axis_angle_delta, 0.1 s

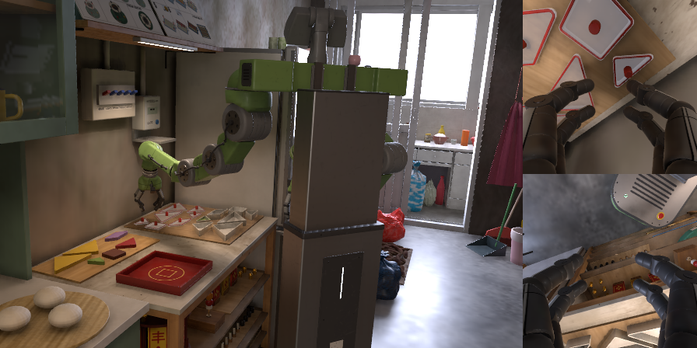R 326 -146 109, 0 0 -100, -46 89 0, 60, tips 18 -38 147, 18 37 147, -18 37 147, -18 -38 147. L 704 349 81, 29 -4 -96, 11 99 0, 36, tips 18 26 147, 18 -26 146, -18 -26 146, -18 26 146. Base. Camera -1151 760 616, 88 -44 -20, -44 -90 5

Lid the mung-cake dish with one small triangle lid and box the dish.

right position: 0.0 0.0 0.0; rotation: -0.95 0.30 0.01 0.1; gripper: 6.0; thumb: 0.0 0.0 0.0; index: 0.0 0.0 0.0; middle: 0.0 0.0 0.0; ring: 0.0 0.0 0.0
left position: 1.0 2.5 -0.1; rotation: 0.04 -0.48 0.88 5.6; gripper: 3.6; thumb: 0.0 0.0 0.0; index: 0.0 -0.1 0.0; middle: 0.0 0.0 0.0; ring: 0.0 0.0 0.0
base: 0.0 0.0 0.0
